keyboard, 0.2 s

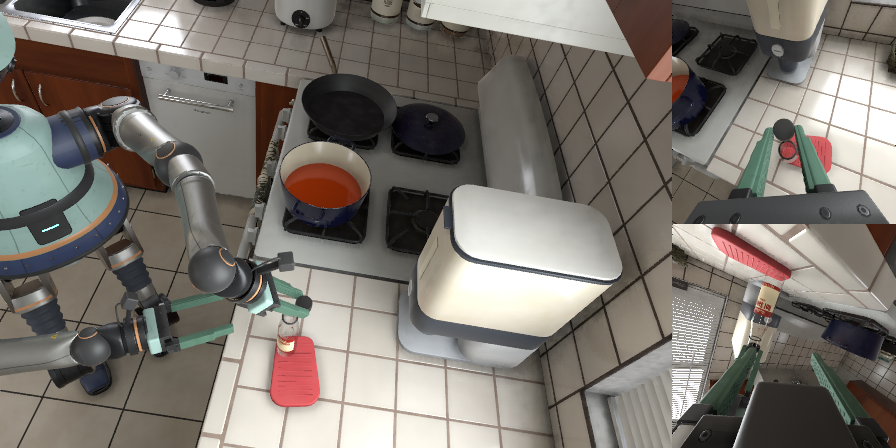R -113 842 414, 93 5 38, -37 27 89, 80. L 33 773 408, 60 77 21, 33 0 -95, 30. Camera 981, 10 79 61, 99 -13 0

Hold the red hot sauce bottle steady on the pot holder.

R> d16 f8 s4 i4 e6 L> x30
